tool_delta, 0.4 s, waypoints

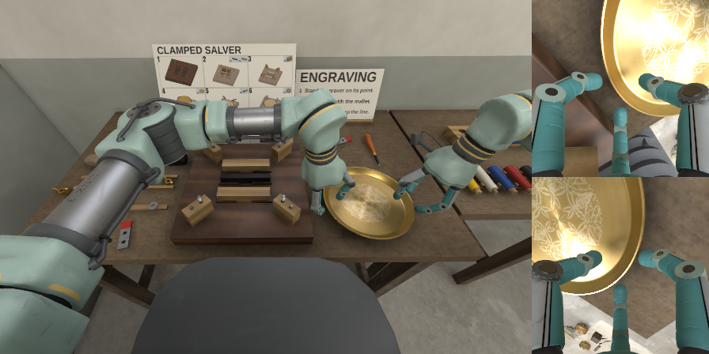R 359 442 319, -26 97 0, 97 26 1, 49, tips 0 -33 147, 28 16 147, -28 17 147. L 147 442 317, 25 97 0, 97 -25 2, 49, tips 0 33 147, 28 -16 146, -28 -16 146. Base. Head 0 49. Camera 1288, 0 75 66, 100 0 0

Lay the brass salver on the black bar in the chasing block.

R500502508500500500499t500500500i500500500m501500499 L500498509500500500499t500500500i499500499m500500500 B500500500
